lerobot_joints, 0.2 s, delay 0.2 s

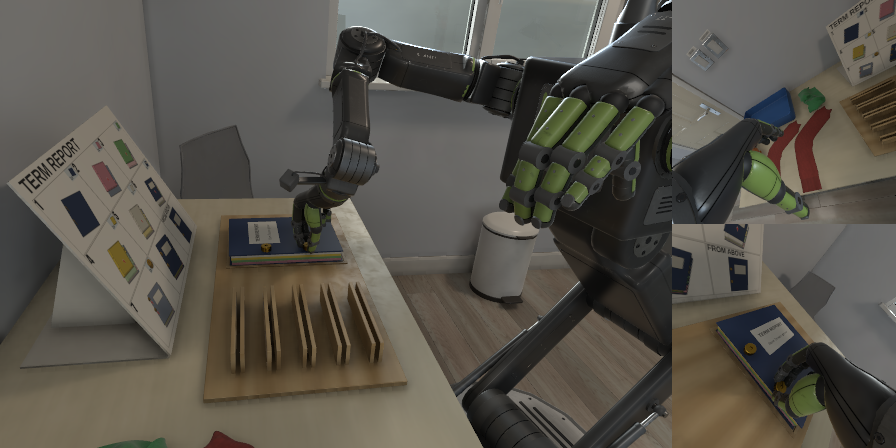R joints 102 25 -122 99 -100 95 -25, 474 -205 47, 1 -1 -100, 13 -99 1, 11, tips 16 33 125, 24 58 125, 6 59 125, -10 41 63, -22 39 57. L joints 88 59 -42 112 77 -108 42, 442 299 341, 0 0 -100, -100 0 0, 96, tips 15 12 123, 21 -106 124, 4 -106 125, -13 -107 122, -28 -104 102. Torso joints 330. Base. Camera 760 540 466, -38 -82 -43, -92 39 6
{"right_j1.pos": 101.7, "right_j2.pos": 25.0, "right_j3.pos": -122.1, "right_j4.pos": 98.7, "right_j5.pos": -99.9, "right_j6.pos": 95.3, "right_j7.pos": -24.6, "right_grip.pos": 11, "right_thumb_x.pos": 15.5, "right_thumb_y.pos": 33.0, "right_thumb_z.pos": 124.6, "right_index_x.pos": 24.0, "right_index_y.pos": 58.1, "right_index_z.pos": 125.1, "right_middle_x.pos": 5.7, "right_middle_y.pos": 59.3, "right_middle_z.pos": 125.1, "right_ring_x.pos": -9.8, "right_ring_y.pos": 40.8, "right_ring_z.pos": 63.5, "right_little_x.pos": -21.9, "right_little_y.pos": 39.3, "right_little_z.pos": 57.2, "left_j1.pos": 87.7, "left_j2.pos": 59.5, "left_j3.pos": -42.2, "left_j4.pos": 111.8, "left_j5.pos": 76.6, "left_j6.pos": -108.2, "left_j7.pos": 42.2, "left_grip.pos": 100, "left_thumb_x.pos": 15.0, "left_thumb_y.pos": 12.0, "left_thumb_z.pos": 123.1, "left_index_x.pos": 21.1, "left_index_y.pos": -105.6, "left_index_z.pos": 124.2, "left_middle_x.pos": 4.0, "left_middle_y.pos": -106.2, "left_middle_z.pos": 125.3, "left_ring_x.pos": -12.6, "left_ring_y.pos": -106.9, "left_ring_z.pos": 121.5, "left_little_x.pos": -28.2, "left_little_y.pos": -104.4, "left_little_z.pos": 102.2, "t1.pos": 329.9, "forward.pos": 0.0, "left.pos": 0.0, "turn_left.pos": 0.0}

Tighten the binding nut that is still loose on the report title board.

{"right_j1.pos": 101.3, "right_j2.pos": 25.1, "right_j3.pos": -122.3, "right_j4.pos": 98.6, "right_j5.pos": -100.2, "right_j6.pos": 94.8, "right_j7.pos": -24.6, "right_grip.pos": 0, "right_thumb_x.pos": 15.3, "right_thumb_y.pos": 39.9, "right_thumb_z.pos": 122.5, "right_index_x.pos": 23.0, "right_index_y.pos": 57.1, "right_index_z.pos": 125.1, "right_middle_x.pos": 6.6, "right_middle_y.pos": 57.1, "right_middle_z.pos": 124.2, "right_ring_x.pos": -9.8, "right_ring_y.pos": 40.8, "right_ring_z.pos": 61.5, "right_little_x.pos": -20.9, "right_little_y.pos": 39.3, "right_little_z.pos": 56.2, "left_j1.pos": 87.8, "left_j2.pos": 59.4, "left_j3.pos": -42.3, "left_j4.pos": 111.8, "left_j5.pos": 76.5, "left_j6.pos": -108.2, "left_j7.pos": 42.2, "left_grip.pos": 100, "left_thumb_x.pos": 15.0, "left_thumb_y.pos": 12.0, "left_thumb_z.pos": 123.1, "left_index_x.pos": 21.1, "left_index_y.pos": -105.6, "left_index_z.pos": 124.2, "left_middle_x.pos": 4.0, "left_middle_y.pos": -106.2, "left_middle_z.pos": 125.3, "left_ring_x.pos": -12.6, "left_ring_y.pos": -106.9, "left_ring_z.pos": 121.5, "left_little_x.pos": -28.2, "left_little_y.pos": -104.4, "left_little_z.pos": 102.2, "t1.pos": 329.7, "forward.pos": -0.1, "left.pos": 0.0, "turn_left.pos": 0.0}
